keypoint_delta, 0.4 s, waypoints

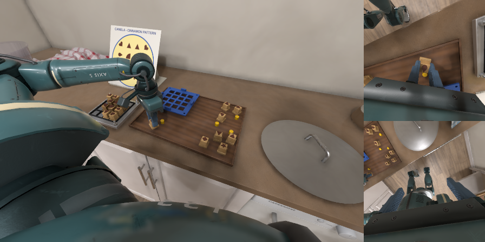R 288 -15 70, 0 100 0, 80 0 -60, 110. L -109 380 390, 0 100 0, -56 0 83, 22. Base. Head 37 44. Camera 1346, 0 70 72, 100 0 0

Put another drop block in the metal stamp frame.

R500500500 L438457539512500496487500503
